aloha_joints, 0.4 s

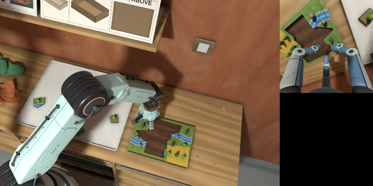R joints 37 40 95 3 42 -68, 429 -325 111, 0 0 -100, 88 47 0, 31, tips 0 -23 146, 20 12 147, -20 12 147. Torso joints 321. Base. Camera -83 -381 1200, 51 10 -85, 27 -96 4
[0.643, 0.703, 1.658, 0.058, 0.728, -1.180, 0.22, 0.000, -0.023, 0.146, 0.020, 0.012, 0.147, -0.020, 0.012, 0.147, 0.321, 0.000, 0.000, 0.000]

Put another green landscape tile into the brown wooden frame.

[0.485, 0.613, 1.836, 0.058, 0.638, -1.026, 0.22, 0.000, -0.024, 0.146, 0.020, 0.011, 0.147, -0.020, 0.012, 0.146, 0.321, 0.000, 0.000, 0.000]
